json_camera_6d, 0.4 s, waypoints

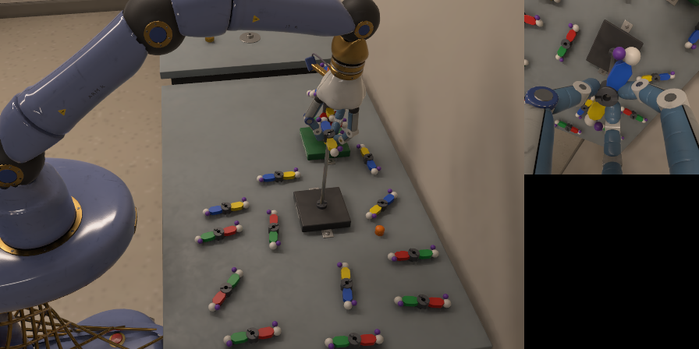R 139 -80 1043, -7 70 71, 99 -3 13, 18, tips 0 -22 146, 13 8 145, -11 8 144. Base. Camera 1675, 0 -72 -69
{"arm": {"position": [0.139, -0.080, 1.043], "rotation": [-0.114, -0.713, 0.692, 0.991, -0.034, 0.129], "gripper": 0.018, "thumb": [0.000, -0.022, 0.146], "index": [0.013, 0.008, 0.145], "middle": [-0.011, 0.008, 0.144]}, "base": [0.000, 0.000, 0.000]}

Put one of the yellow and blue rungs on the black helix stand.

{"arm": {"position": [0.139, -0.076, 1.047], "rotation": [-0.114, -0.713, 0.692, 0.991, -0.033, 0.129], "gripper": 0.003, "thumb": [0.000, -0.012, 0.142], "index": [0.016, 0.006, 0.145], "middle": [-0.011, 0.001, 0.142]}, "base": [0.000, -0.001, 0.000]}
